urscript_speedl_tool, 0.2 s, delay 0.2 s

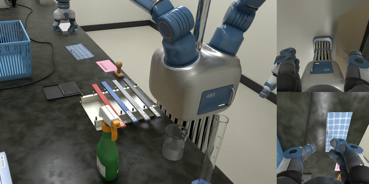R -351 491 1389, 0 100 0, 87 0 49, 30, tips 0 -27 116, 15 25 117, -15 25 117. L 501 427 775, 0 100 0, -89 0 -47, 115, tips 0 72 116, 15 -71 117, -15 -71 117. Camera 1523, 4 52 85, 100 -7 0

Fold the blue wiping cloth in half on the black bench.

halt
